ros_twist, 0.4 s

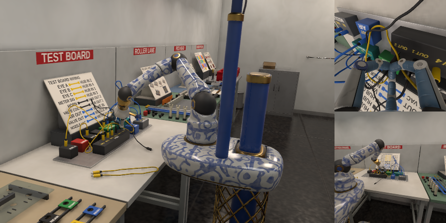R 569 -168 104, 37 -48 -79, 45 84 -30, 1, tips 0 -7 134, 6 4 129, -6 9 135. Base. Camera -198 1274 597, 31 -92 -25, -94 -33 5

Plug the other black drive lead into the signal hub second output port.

twist: {linear: {x: -0.004, y: 0.002, z: -0.001}, angular: {x: 0.02, y: 0.01, z: 0.00}}
gripper: {position: 0.004}
thumb: {thumb_x: 0.000, thumb_y: 0.000, thumb_z: 0.000}
index: {index_x: 0.000, index_y: 0.000, index_z: 0.000}
middle: {middle_x: 0.000, middle_y: 0.000, middle_z: 0.000}
cmd_vel: {linear: {x: 0.000, y: 0.000}, angular: {z: 0.000}}
